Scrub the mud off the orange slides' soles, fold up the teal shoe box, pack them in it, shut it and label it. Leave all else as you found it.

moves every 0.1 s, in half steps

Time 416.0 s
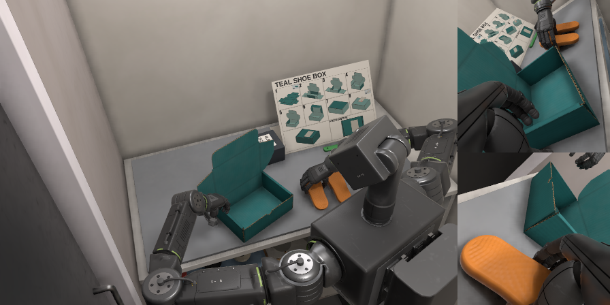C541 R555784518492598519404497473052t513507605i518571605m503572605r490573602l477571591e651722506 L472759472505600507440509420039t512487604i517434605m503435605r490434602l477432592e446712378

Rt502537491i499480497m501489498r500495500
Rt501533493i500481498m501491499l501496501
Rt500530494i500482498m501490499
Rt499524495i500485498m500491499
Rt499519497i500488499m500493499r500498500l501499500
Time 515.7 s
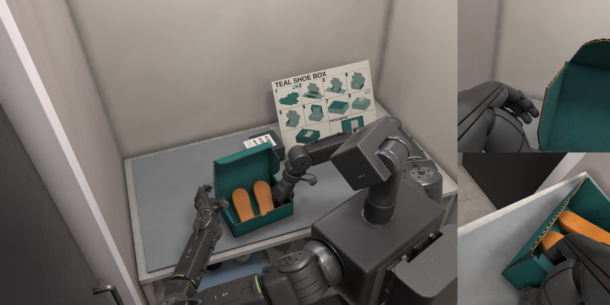C541 R528788503520598509413522456004t512529604i517546605m502545604r490544602l476542591e611726518 L468756493544554572573526436044t513489605i518433605m504432605r489432602l477430592e450733374

R500518500 L506500500
Rt505534482r500497499l501500500 L507500502
L513500502
L518500502501498499500
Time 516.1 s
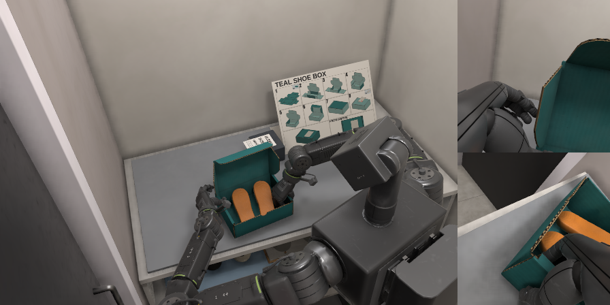C541 R528788503520598510413522456004t513529604i517546605m502545604r489544602l476542591e611726518 L469756493544554572573526436044t513489605i518433605m504432605r489432602l477430592e450733374

R503520500 L525502501502496496500
L532502503503494494500
L532500506503492494500
L531500510503492494500
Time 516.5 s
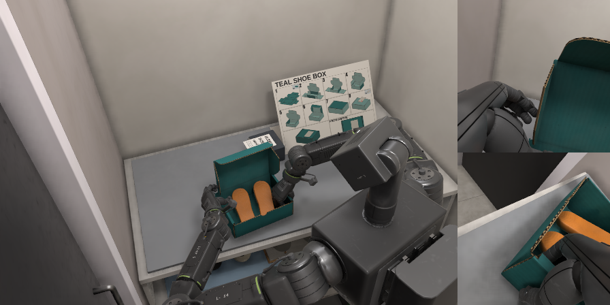C541 R528788503520598510413522456004t513529604i517545605m502545604r489544602l477542591e611726518 L474756494543552574575525439044t513489605i518432605m504432605r489432602l477430592e451737375

L528498512502492496500
L525498515502492496500
L523498517502492496500
L522498518503492494500i500501501
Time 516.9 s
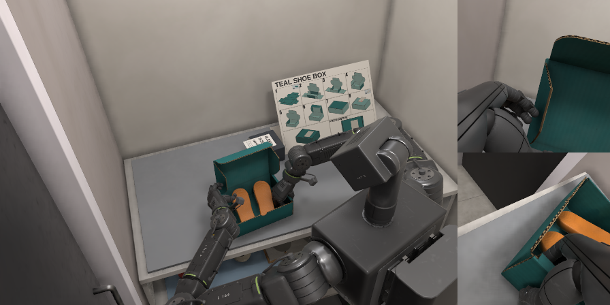C541 R528788503520598510413522456004t513529604i517545605m502545604r489544602l477542591e611726518 L478756496541550577579523443044t513489605i517432605m504432605r489432602l477430592e453741379

L520498519
L518498519503494497500i501502500
L516500520503494497500e507516529
L515500522502492496500
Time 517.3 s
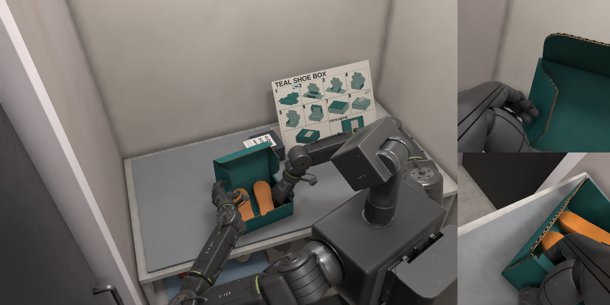C541 R528788503520598510413522456004t513529604i517545605m502545604r489544602l477542591e611726518 L481755499539548579581523446044t513489605i517432605m504432605r489432602l477430592e454745383

L515500522502494496500
L512500522502494496500
L509500519503494497500
L508500517
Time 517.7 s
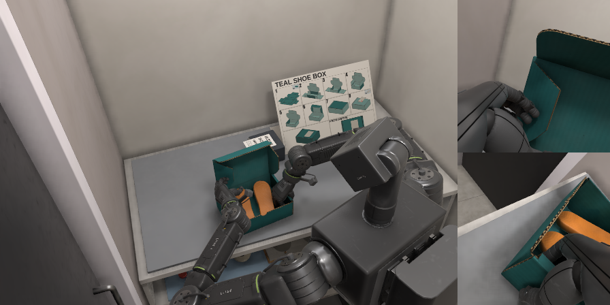C541 R528788503520598510413522456004t513529604i517546605m502545604r489544602l477542591e611726518 L483755502537546581584521450044t513489605i518433605m504432605r489432602l477430592e456747387

L506502516501496499500
L506502516501496499500
L505502514
hold
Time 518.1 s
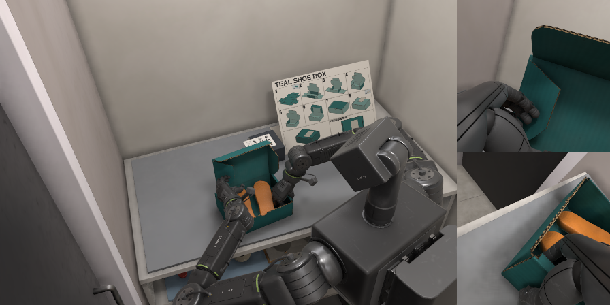C541 R528788503520598510413522456004t513529604i517546605m502545604r489544602l477542591e611726518 L484755505535545582585521452044t513489605i518433605m504432605r489432602l477430592e457749390

Li500499500
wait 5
Li500499500
hold
Li500498500
hold
Li500498501
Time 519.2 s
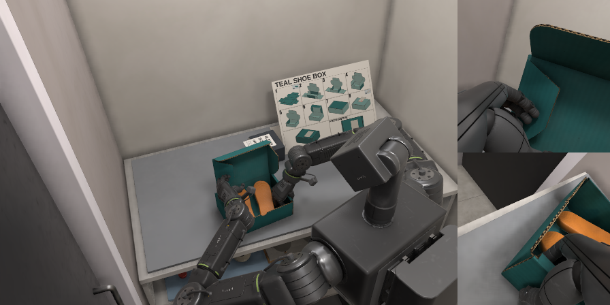C541 R528788503520598510413522456004t513529604i517546605m502545604r489544602l477542591e611726518 L484755505535545582585521452044t513489605i518433605m504432605r489432602l477430592e457749390

hold
hold
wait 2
Li500498499
hold
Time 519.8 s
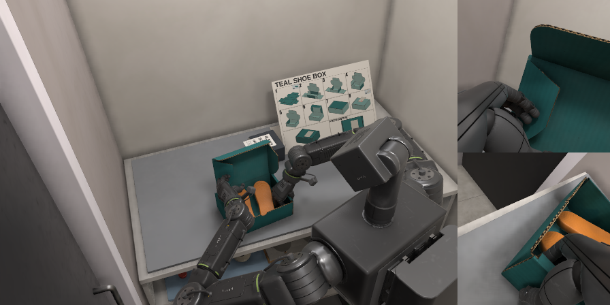C541 R528788503520598510413522456004t513529604i517546605m502545604r489544602l477542591e611726518 L484755505535545582585521452044t513489605i518432606m504432605r489432602l477430592e457749390

hold
hold
Li500499500
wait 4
Li500499501
hold
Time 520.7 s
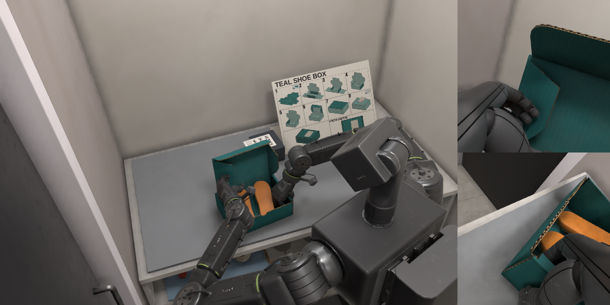C541 R528788503520598510413522456004t513529604i517546605m502545604r489544602l477542591e611726518 L484755505535545582585521452044t513489605i518432605m504432605r489432602l477430592e457749390

hold
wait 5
Li500499499
hold
L499500499
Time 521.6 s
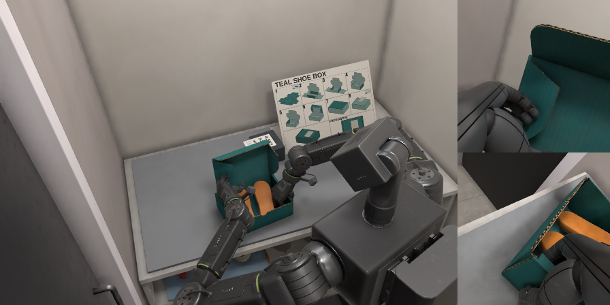C541 R528788503520598510413522456004t513529604i517546605m502545604r489544602l477542591e611726518 L484755505535545582585521452044t513489605i518432605m504432605r489432602l477430592e457749390

L497500494
L495500486499502501500
L492498477499504501500
L491498473499506501500i500498501
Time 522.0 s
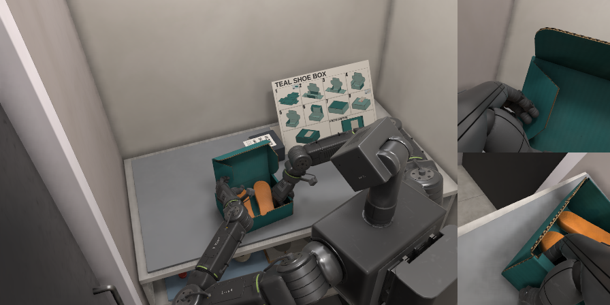C541 R528788503520598510413522456004t513529604i517546605m502545604r489544602l477542591e611726518 L483755503536545582585521451044t513489605i518432605m504432605r489432602l477430592e457748388

L490496471499506501500
L487496471497506503500
L481496474
L473496473499506501500
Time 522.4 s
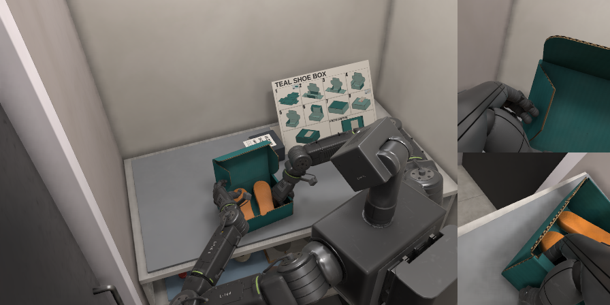C541 R528788503520598510413522456004t513529604i517546605m502545604r489544602l477542591e611726518 L481755498538547580583522448045t513489605i517431606m504432605r489432602l477430592e455745383

L466496472499506501500i500501500e485466460
L463496472499506501500
L460496472500504503500
L464496476500504503500
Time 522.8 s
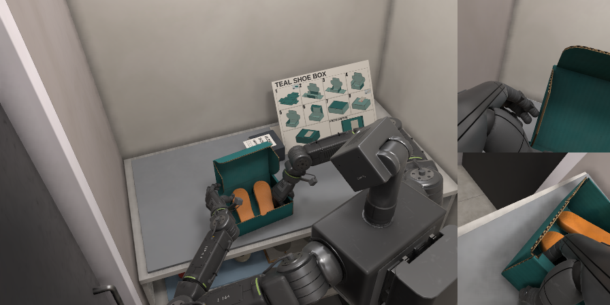C541 R528788503520598510413522456004t513529604i517546605m502545604r489544602l477542591e611726518 L475754493539548579581523446044t513489605i517432606m504432605r489432602l477430592e453740376

L470498479
L478498485499502501500
hold
hold
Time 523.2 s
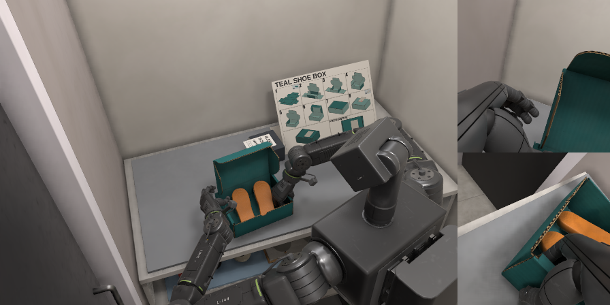C541 R528788503520598510413522456004t513529604i517546605m502545604r489544602l477542591e611726518 L472754491540548578580523445044t513489605i517432606m504432605r489432602l477430592e452737372

hold
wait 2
R503516500t503526488i500486493m501494497 L493488493500502503500t500503500i500497500m500497500r500496500l500497500
R503514500t501510497i500495498m501498499r500499500 L489474483500504506500t500507500i500494500m500493500r500493500l500496500
R503512500t500499500i499500500m500501500r500501500l500501500 L487454474498506510500m500494500
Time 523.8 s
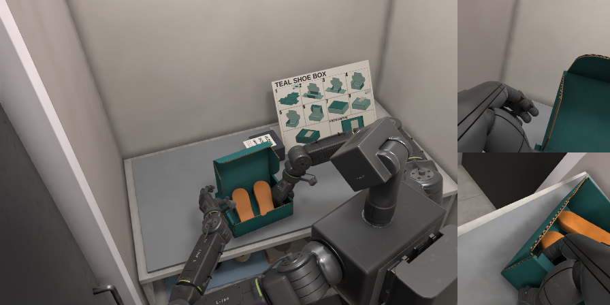C541 R528788503520598510413522457005t514528604i520546605m502545604r489544602l477542591e611726518 L471752490540549578579524444050t513492605i517429606m504429605r489429602l477427592e451735371

R503508500t499499500i497501500r500502500l500502500 L489440467498508513500
R501504499t499499500i499502500m499502500r500502500l500503500 L488432470498508515500
R501498499t500499500i499502500m500502500r500503500l500503500 L491428476499510517500
R501488499t500496500i499506500m500507500r500507500l499507500 L498426486498510518500l500499500
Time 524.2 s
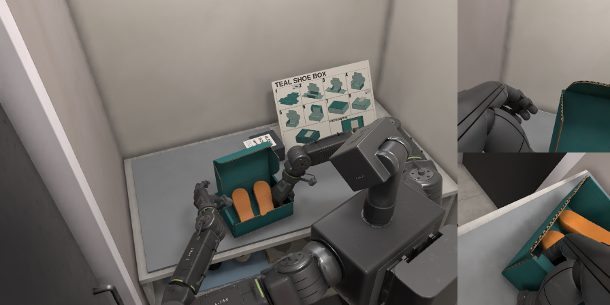C541 R528788503521597510413523457010t513526604i517549605m502548604r489547602l477545591e611726518 L469742485539553575575529440057t512496605i518426606m504426605r489426602l477426592e450727365

R501478499t500495500i500507499m500509500r500508500l499510500 L503422497499512520500e492450500
R503466497i501505500m501506501r500507500 L512416508498514521500l500498500
R503458497t499500500l500507500 L519416518498514524500
R504454499499500501500t500502500l501504500 L525422524498514524500
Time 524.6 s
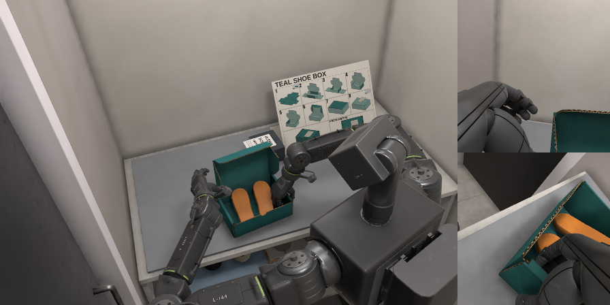C541 R528783503522597510413524457022t513521604i517556605m503556605r489555602l476555591e611723518 L469729486538559572566537435058t513496605i517426606m504426605r489425602l477425592e448719367

R506450500497500503500 L527434532498514524500
R508446500496500504500 L529450544498514524500
R508444500493500507500 L530462559499514523500
R508446500493502510500 L534470578499514523500
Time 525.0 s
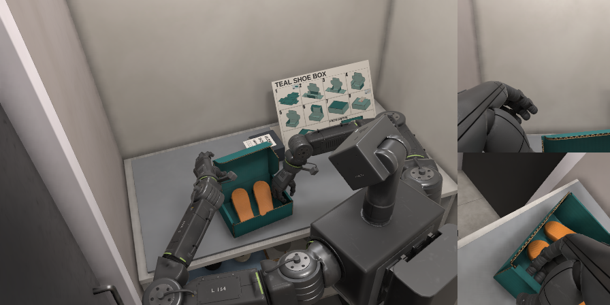C541 R529775503520598508412521457020t513523604i518556605m503556605r489556602l477557591e613720519 L473720492535565568555544429058t513496605i517426606m504426605r489425602l478425592e447716376

R511452500491502511500 L539474595499514523500e500486612
R526460511488504514500 L541478601498512521500
R546468523485504516500 L543480599499510520500
R564476537484506521500 L543486585499508517500
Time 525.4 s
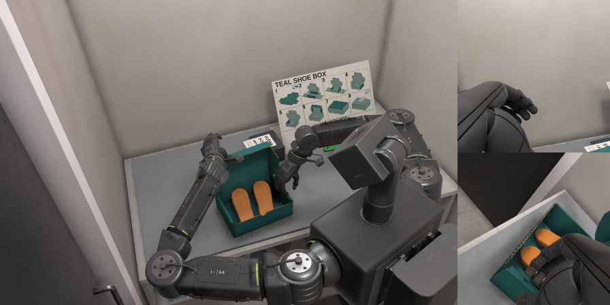C541 R532768505513599502410512457020t513523604i518556605m503556605r489556602l477557591e621719518 L479716508532570564544549425058t513496605i517426606m504426605r489425602l478425592e447713394

R569484545482506522500 L544492568501508516500
R554492556481506523500e572506480 L542500546501506513500
R534496564481506523500 L539512527501504510500e512502543
R513498573482506522500 L533524515501504507500
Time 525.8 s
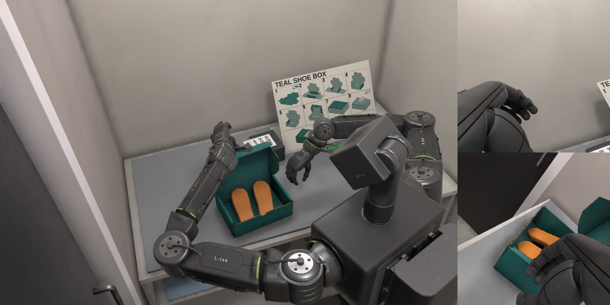C541 R541766513499600491409496460020t513523604i518556605m503556605r489556602l477557591e634720515 L486716518529572563537552423058t513496605i517426606m504426605r489425602l478425592e450713405

R501498578484506521500 L531530510500504506500
R497498573485504519500 L527530505
R496498561489504515500 L524528502500502503500
R499500537494502511500 L516518499
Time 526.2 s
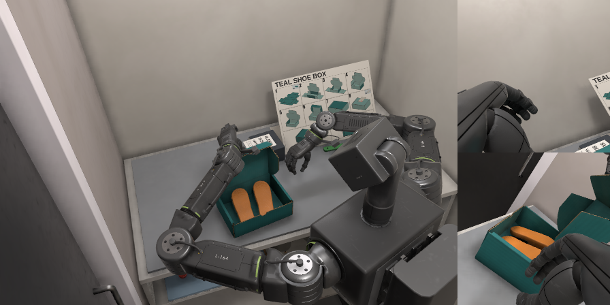C541 R540765525488598482409482463020t513523604i518556605m503556605r489556602l477557591e634723514 L491721520528573562534553422058t513496605i517426606m504426605r489425602l478425592e451715408

hold
L503502497
R499498499
hold
hold
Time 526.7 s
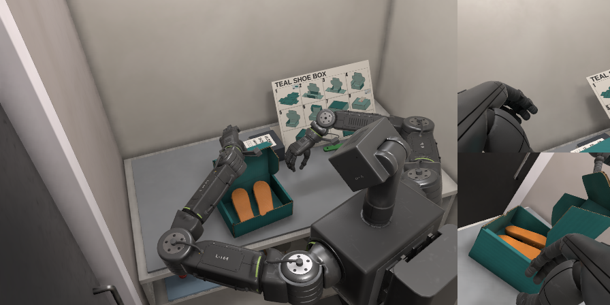C541 R540766528485597481409479464020t513523604i518556605m503556605r489556602l477557591e633724514 L492722520528573562533553422058t513496605i517426606m504426605r489425602l478425592e451716409

hold
hold
L499498496
R500498497
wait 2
Re494492500 L502504485
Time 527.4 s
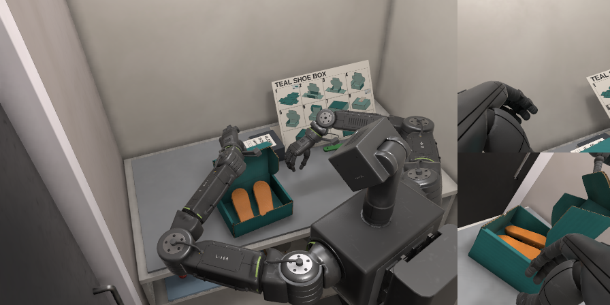C541 R540766528485597481409479464020t513523604i518556605m503556605r489556602l477557591e633724514 L492722520528573562533553422058t513496605i517426606m504426605r489425602l478425592e451716409

L504510475
L507514466499500501500
L510516464
L514516465496500501500
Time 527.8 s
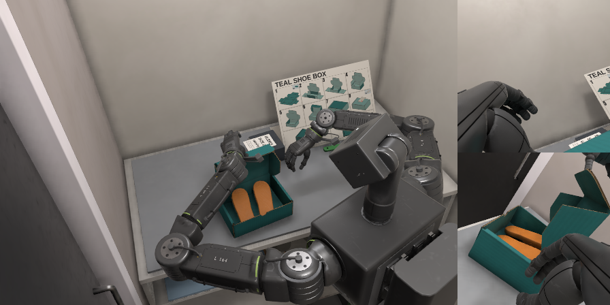C541 R540766528485597481409479464020t513523604i518556605m503556605r489556602l477557591e633723514 L493724515528574562533553422057t513495605i517426606m504426605r489425602l478425592e450716405

L514514465496498501500
L517516465494498503500
L517516462494498503500
L519522461493498504500t499502499
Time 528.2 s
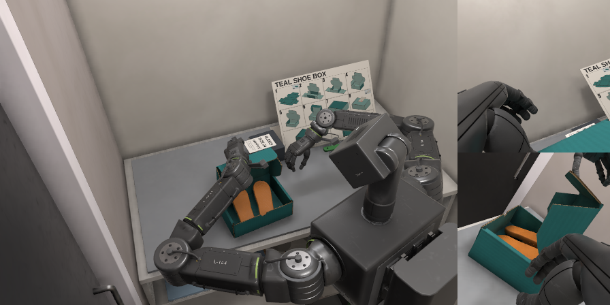C541 R540766528485597481409479464020t513523604i518556605m503556605r489556602l477557591e633723514 L495727509526576560534551421056t513494605i517426606m504426605r489425602l478425592e449718403

L519526458493496504500
L520530457493496504500
L520532457493496504500t499503500
L517530462493496504500t499503500
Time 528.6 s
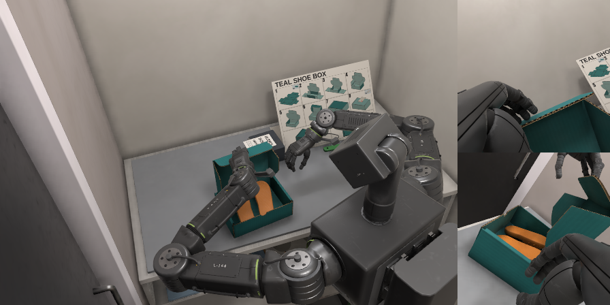C541 R540766528485597481409479464020t513523604i518556605m503556605r489556602l477557591e633723514 L498732502523579557535549420058t512496604i517426606m504426605r490425602l478425592e449720400

L514524468494498505500t500501500
L508516479496498504500t500499500
hold
hold
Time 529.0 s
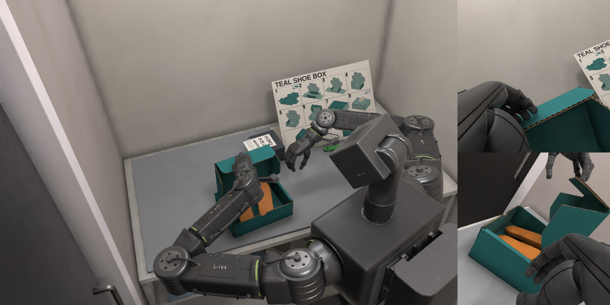C541 R540766528485597481409479464020t513523604i518556605m503556605r489556602l477557591e633723514 L499735499520580556534548419058t512496604i517426606m504426605r490424602l478425592e449721399

hold
Lr499502501
hold
L501490499
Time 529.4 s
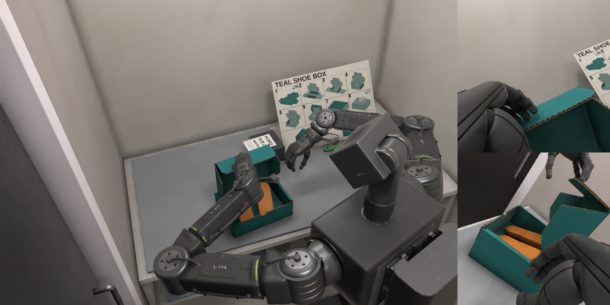C541 R540766528485597481409479464020t513523604i518556605m503556605r489556602l477557591e633723514 L499735499520580556534548419058t512496604i517426606m504426605r490424603l478425592e449721399

L500472500501502499500r500503500e497480503
L498452504503502497500r500502500
L495436507504504496500
L492432512506504495500r500499500
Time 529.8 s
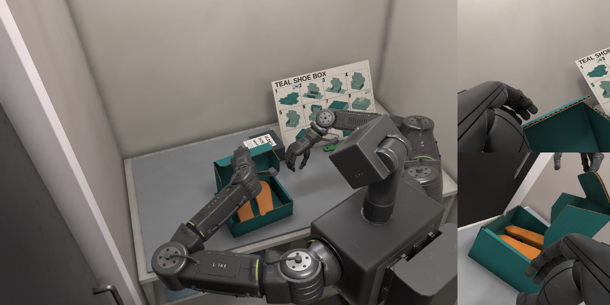C541 R540766528485597481409479464020t513523604i518556605m503556605r489556602l477557591e633723514 L499728500522579557534548419058t512496604i517426606m504426605r489427603l478425592e448717399

L488436519509504495500
L485446531509504495500
L481458542509504495500
L477472551509504495500e505490523
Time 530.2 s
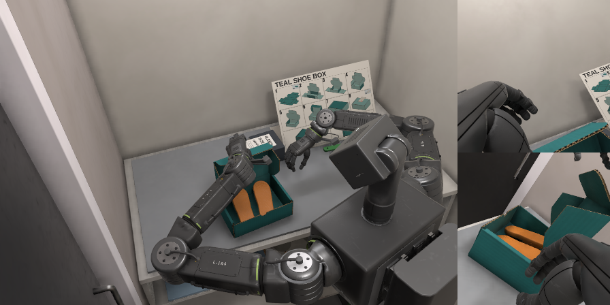C541 R540766528485597481409479464020t513523604i518556605m503556605r489556602l477557591e633723514 L497719506526576559533551420058t512496604i517426606m504426605r489425603l478425592e449714401

L474488560509504498500
L474502560507502499500
L475512556
L480520543504500499500
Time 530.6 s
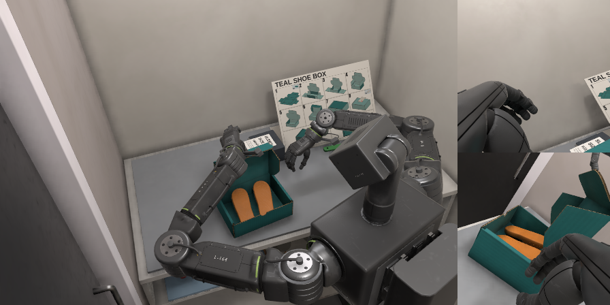C541 R540766528485597481409479464020t513523604i518556605m503556605r489556602l477557591e633724514 L492719516528574561533553422058t512496604i517426606m504426605r489425603l478425592e450714406

L489526526
L495532513
L498536504
L500536500
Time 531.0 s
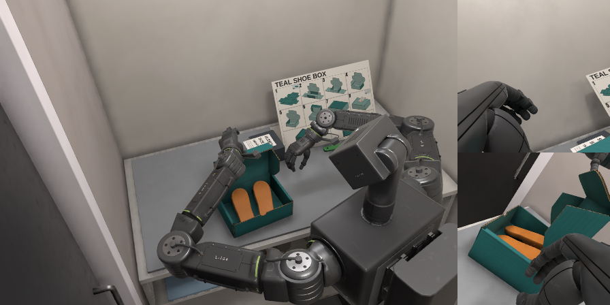C541 R540765528485597481409479464020t513523604i518556605m503556605r489556602l477557591e633724514 L491725519528573562533553422057t512495604i517426606m504426605r489425603l478425592e451717408

L501532499
L501526499t500501500
hold
hold
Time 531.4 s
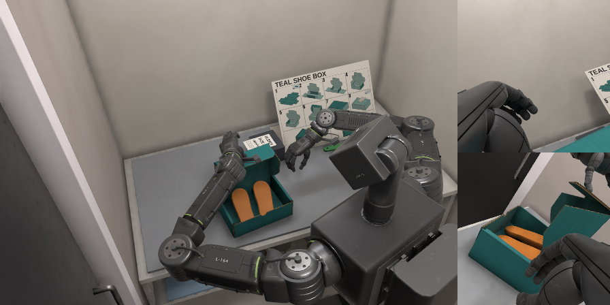C541 R540765527485597481409479464020t513523604i518556605m503556605r489556602l477557591e633724514 L491728519528573562533553422055t513494604i517426606m504426605r489425603l478425592e451720408

Lt499503500
hold
hold
Lt499504501
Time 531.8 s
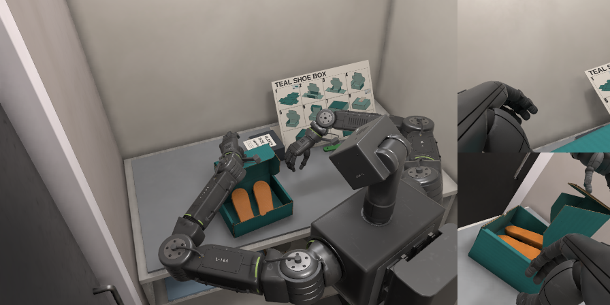C541 R540766527485597481409479464020t513523604i518556605m503556605r489556602l477557591e633724514 L491728519528573562533553422056t513494604i517426606m504426605r489425603l478425592e451721408

hold
L502504496
L503506492499498501500t499504500
L505510485
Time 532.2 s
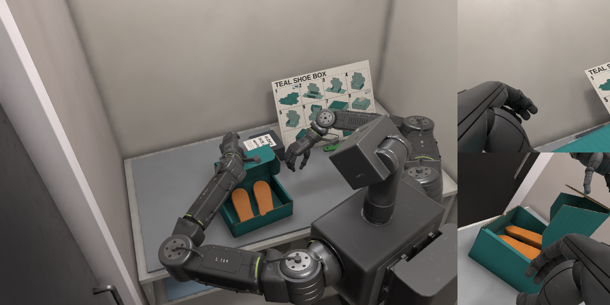C541 R540765528485597481409479464020t513523604i518556605m503556605r489556602l477557591e633724514 L491729519528574562533553422057t513495605i517426606m504426605r489425603l478425592e451721407

L508512479497498503500t499503499
L509514475497498503500
L511514474497498503500e496498490
L512514472496498501500t498504499
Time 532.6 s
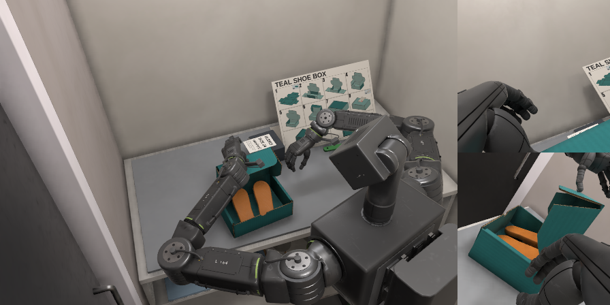C541 R540766527485597481409479464020t513523604i518556605m503556605r489556602l477557591e633724514 L493731515526575561533552421056t514495605i517426606m504426605r489425603l478425592e451721406

L512512472494498503500t497504499
L511510476t497505499
L511508479497498503500
L508508485
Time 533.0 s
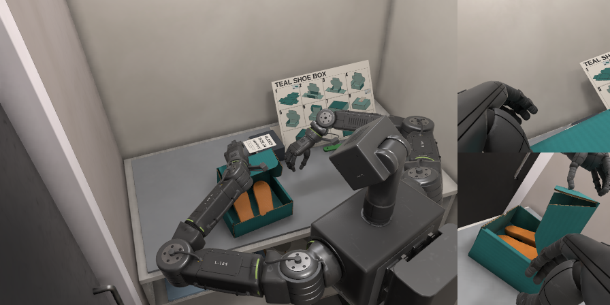C541 R540765528485597481409479464020t513523604i518556605m503556605r489556602l477557591e633724514 L495732511525577559534551421058t513496604i517426606m504426605r489425603l478425592e450721404

hold
hold
Lt498502500
hold
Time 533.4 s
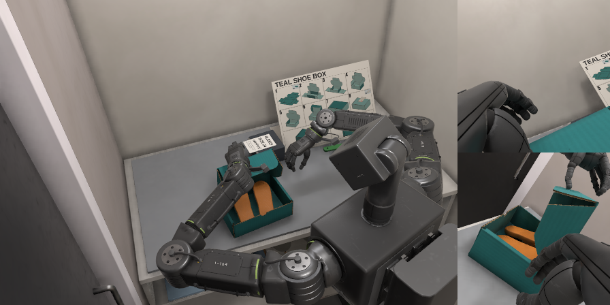C541 R540766528485597481409479464020t513523604i518556605m503556605r489556602l477557591e633724514 L495733511524577559534551421058t513496604i517426606m504426605r489425603l477425592e450721404

hold
Lt498502500
L500502497496500498500t500497500i500503499m500503500r500503500l499502500
L500504497487500495500t500496500
L500508500479500492500i501500500m500501500
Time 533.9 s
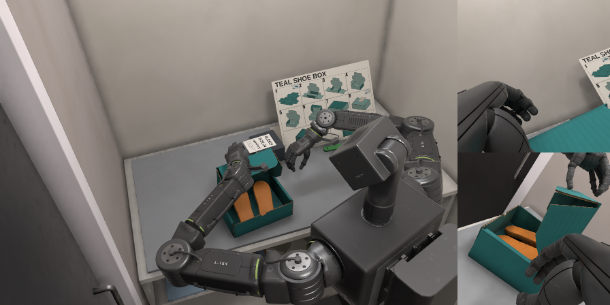C541 R540766528485597481409479464020t513523604i518556605m503556605r489556602l477557591e633724514 L495733511526579556535547419051t513492604i517429605m504428605r489428603l477429593e450720404

L500514500472500488500t500489500i500505501m500504500
L500516503467500485500t499501500i500501500m500501500
L500516500464500484500t499504500l500498499
L500516500462500483500t499508500l499497499
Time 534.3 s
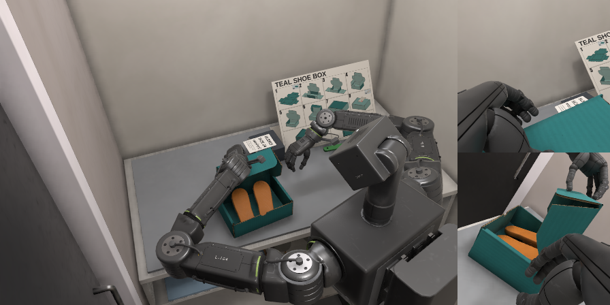C541 R540766528485597481409479464020t513523604i518556605m503556605r489556602l477557591e633724514 L495736511533585540538527412047t513489604i518430605m504429605r489428603l478430593e450716407

L500514500462500483500t499507500l500498499
L500510500462500483500l499497499
L497508500462500483500t499503500e510474529
L499508499467502485500
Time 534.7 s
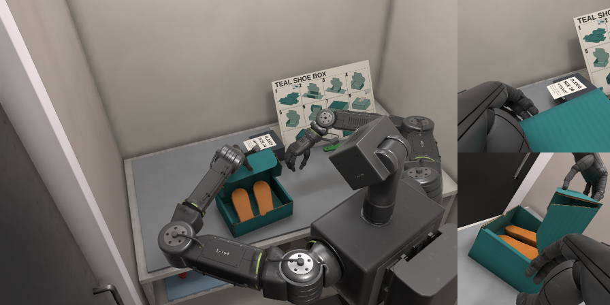C541 R540765528485597481409479464020t513523604i518556605m503556605r489556602l477557591e633724514 L495738510542588521539504408053t513495604i518429605m504429605r489428603l478430593e452712411

L499510496472500488500t498501500
L502510493482500492500t498500500l499496498
L503512486492500500500t498499500l499496498
L508514479501500504500t498498500l499496498
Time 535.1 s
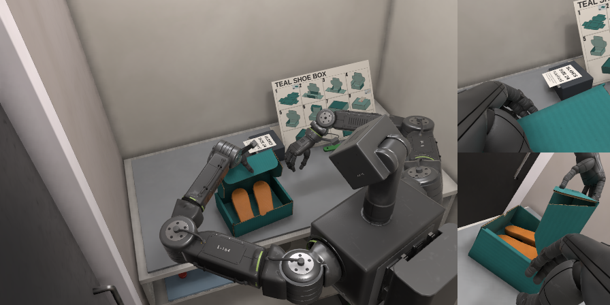C541 R540766528485597481409479464020t513523604i518556605m503556605r489556602l477557591e633724514 L495740509545588512539493408053t513495604i518429605m504429605r489428603l478429593e453710414

L511516474505500509500t498497500l499497498
L511516471508500512500l499497498
L513516469511500512500t498497500l499497498
L513518469515500513500l498497498
